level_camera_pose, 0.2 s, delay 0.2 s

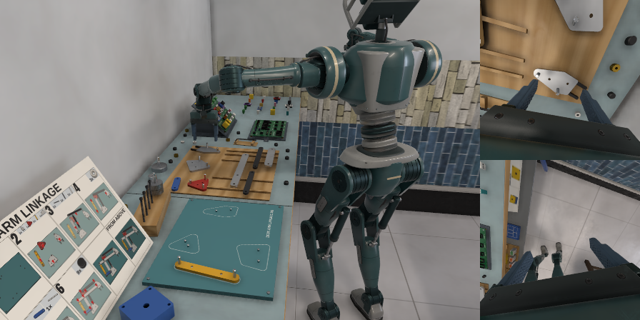R 571 411 1925, 0 100 0, 94 0 35, 110. L -157 580 1489, 0 100 0, -99 0 15, 83. Base. Camera 652, 0 42 91, 100 1 0
R643603731500600500594500535110 L461645622500600500401500515083 B500500500

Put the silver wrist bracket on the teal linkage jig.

R643603732500600500594500534110 L461645622500600500402500518083
